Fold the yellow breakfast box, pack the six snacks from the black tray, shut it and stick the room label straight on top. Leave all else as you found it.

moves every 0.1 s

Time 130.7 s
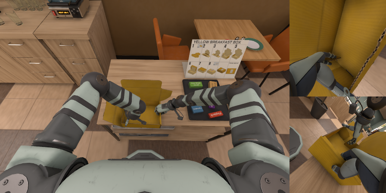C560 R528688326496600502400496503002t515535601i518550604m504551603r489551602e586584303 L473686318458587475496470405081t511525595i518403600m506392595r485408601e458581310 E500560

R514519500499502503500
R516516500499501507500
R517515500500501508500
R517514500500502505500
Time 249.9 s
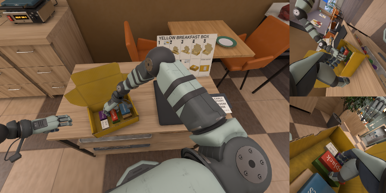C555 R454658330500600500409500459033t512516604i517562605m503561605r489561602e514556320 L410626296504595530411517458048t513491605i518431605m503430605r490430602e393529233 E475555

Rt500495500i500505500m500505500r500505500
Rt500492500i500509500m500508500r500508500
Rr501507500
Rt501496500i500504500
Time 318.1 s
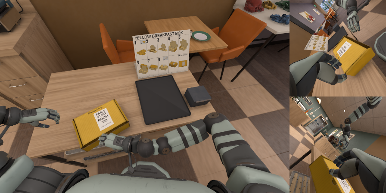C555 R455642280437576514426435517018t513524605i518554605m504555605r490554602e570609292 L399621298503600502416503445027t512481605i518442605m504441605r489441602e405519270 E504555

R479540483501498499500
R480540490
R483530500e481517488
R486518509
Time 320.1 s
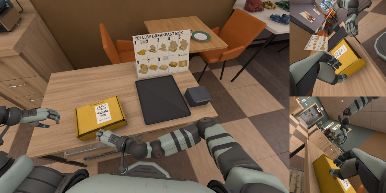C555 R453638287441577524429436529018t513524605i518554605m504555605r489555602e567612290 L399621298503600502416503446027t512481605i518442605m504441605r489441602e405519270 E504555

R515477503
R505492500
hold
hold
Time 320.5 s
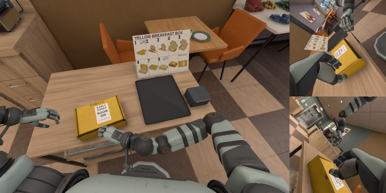C555 R456632288441577524429436529018t513524605i518554605m504555605r489555602e571607292 L399621298503600502416503445027t512481605i518442605m504441605r489441602e405519270 E504555

hold
hold
R502500499
hold
R502500499
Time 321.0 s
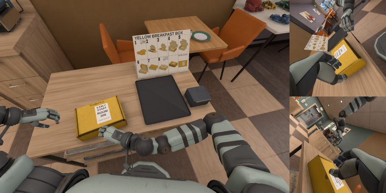C555 R456633288441577524429436529018t513524605i518554605m504555605r489555602e571607292 L399621298503600502416503445027t512481605i518442605m504441605r489441602e405519270 E504555

hold
hold
hold
R513494503t500497500i500503500m499503500r500503500 L497498499t501503500i500496500m500497500r500497500
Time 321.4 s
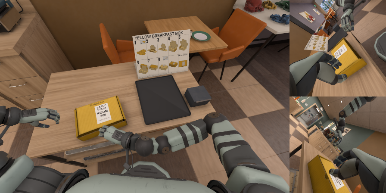C555 R457633288440577524429436529018t513524605i518554605m504555605r489555602e571607292 L399621298503600502416503446027t512481605i518441605m504441605r489440602e405519269 E504555

R526489508t500494500i500506500m499506500r500507500 L492496499t501506500i500493500m500494500r500493500
R532486510t500491500i500509500m500509500r500510500 L491496498t500509500i500490500m500491500r500490500
R532486511t500489500i500511500m500510500r500511500 L492497498t500511500i500489500m500489500r500489500
R531486511t500488499i500511500m500511500r500511500 L492497498t500512500i500489500m500489500r500489500
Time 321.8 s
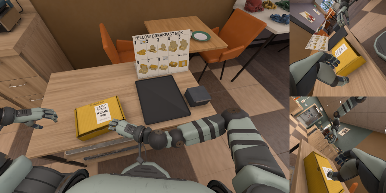C555 R470627293440577524429436529039t513514605i518565605m503565605r489566602e584598292 L395620298503600502416503446049t512491605i518429605m504430605r489429602e403519268 E504555

R530486510t500488500i500511500m500511500r500511500e533477492 L491497497m500492500
R530486510t500490500i500509500m500510500r500509500 L491497497
R530486511t500494500m500506500 L491497498e497504502
R531486511 L492497498e498505504
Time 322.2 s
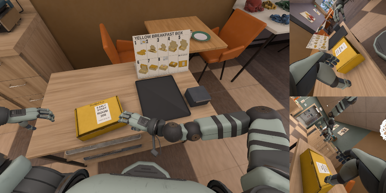C555 R483621299440577524429436529060t513503605i518576605m503576605r489576602e598588288 L390619298503600502416503446061t513498605i518424605m504424605r489423602e401521267 E504555

R529487511 L492497497e498505503
R518492506
R506497501
hold
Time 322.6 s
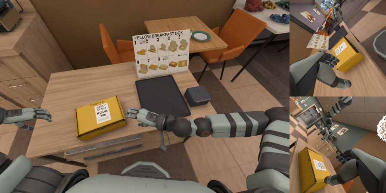C555 R489618301440577524429436529061t513503605i518576605m503576605r489577602e606582284 L389618297503600502416503445061t513498605i518424605m504424605r489423602e401521268 E504555

hold
hold
L501499499
hold
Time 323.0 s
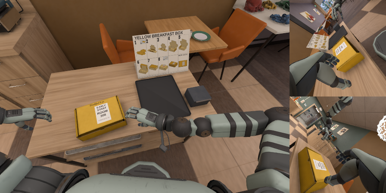C555 R489618301440577524429436529061t513502605i518576605m503576605r489577602e606582284 L389618297503600502416503445061t513498605i518424605m504424605r489423602e401521268 E504555

hold
hold
hold
hold
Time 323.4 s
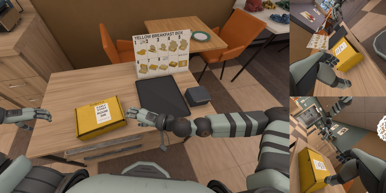C555 R489618301441577524429436529061t513502605i518576605m503576605r489577602e606582284 L389618297503600502416503445061t513498605i518424605m504424605r489423602e401521268 E504555

done
